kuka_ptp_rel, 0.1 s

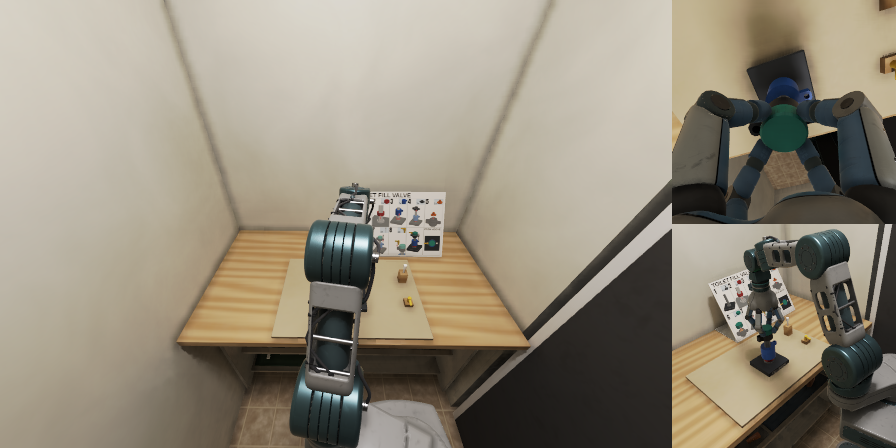R joints -54 74 18 93 1 69 143, 525 -2 187, -1 0 -100, -96 -27 1, 43, tips 0 -31 156, 32 0 157, 0 31 157, -31 0 157. Torso joints 588. Base. Camera 25 147 755, 79 -15 -60, -18 -98 0

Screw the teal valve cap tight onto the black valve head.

PTP_REL {A1 -0.02, A2 0.01, A3 0.00, A4 0.00, A5 0.01, A6 -0.01, A7 0.93}
GRIP(28.2)
